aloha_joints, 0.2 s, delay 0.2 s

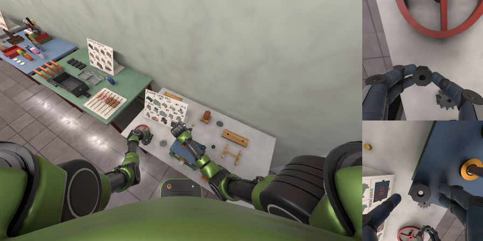R joints -36 3 89 -27 -61 -135, 475 9 222, -1 0 -100, -100 5 1, 62, tips 0 -45 146, 12 34 147, -12 34 147. L joints 17 7 55 46 -50 94, 488 285 63, -1 0 -100, 74 -67 0, 23, tips 0 21 145, 12 -18 146, -12 -19 146. Torso joints 845. Base. Head 0 60. Camera 100 1 1094, 50 0 -87, 0 -100 0
[0.303, 0.130, 0.956, 0.807, -0.868, 1.635, 0.18, 0.000, 0.021, 0.145, 0.012, -0.018, 0.146, -0.012, -0.019, 0.146, -0.622, 0.049, 1.549, -0.469, -1.072, -2.357, 0.49, 0.000, -0.045, 0.146, 0.012, 0.034, 0.147, -0.012, 0.034, 0.147, 0.845, 0.000, 0.000, 0.000, -0.001, 1.046]

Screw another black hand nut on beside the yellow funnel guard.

[0.303, 0.130, 0.956, 0.806, -0.868, 1.636, 0.06, 0.000, 0.010, 0.142, 0.012, -0.009, 0.143, -0.012, -0.008, 0.142, -0.561, 0.017, 1.583, -0.254, -0.939, -2.747, 0.37, 0.000, -0.036, 0.145, 0.012, 0.029, 0.146, -0.012, 0.029, 0.146, 0.845, 0.000, 0.000, 0.000, 0.000, 1.046]
